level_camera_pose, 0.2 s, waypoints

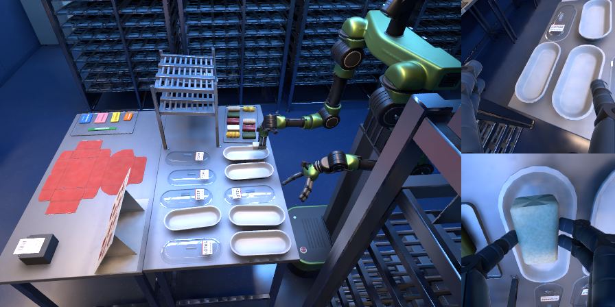R 187 1189 1320, -15 99 -3, 5 -2 -100, 43, tips 0 -30 145, 12 30 146, -12 30 146. L 292 1025 822, -70 51 -50, -37 35 86, 126, tips 0 75 145, 12 -74 147, -12 -74 147. Base. Camera 1289, 0 69 72, 100 0 0
R547797580485599497505498400043t500500500i500500500m500500500 L573756456430551450463535586126t500500500i500500500m500500500 B500500500

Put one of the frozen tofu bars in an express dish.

R543800580485599497505498400029t500505499i500496499m500496499
